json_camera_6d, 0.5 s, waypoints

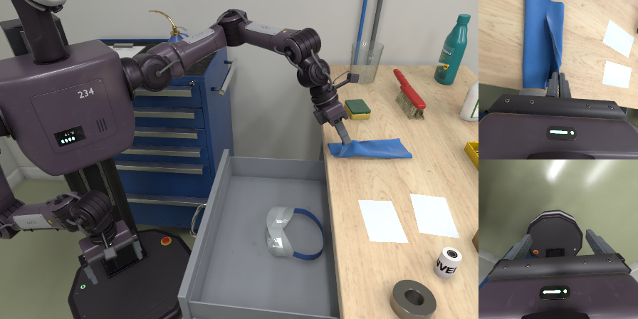R -319 277 864, 4 80 60, -80 38 -46, 110. L 298 -56 926, 51 80 32, 0 37 -93, 2. Camera 737, -5 -80 -59
{"right": {"position": [-0.319, 0.277, 0.864], "rotation": [0.597, 0.456, -0.659, -0.801, 0.385, -0.459], "gripper": 0.110}, "left": {"position": [0.298, -0.056, 0.926], "rotation": [0.862, -0.471, -0.188, -0.002, 0.368, -0.930], "gripper": 0.002}}

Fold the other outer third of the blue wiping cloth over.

{"right": {"position": [-0.319, 0.277, 0.864], "rotation": [0.597, 0.455, -0.661, -0.801, 0.385, -0.459], "gripper": 0.110}, "left": {"position": [0.293, -0.064, 0.968], "rotation": [0.822, -0.561, -0.102, 0.042, 0.238, -0.970], "gripper": 0.000}}
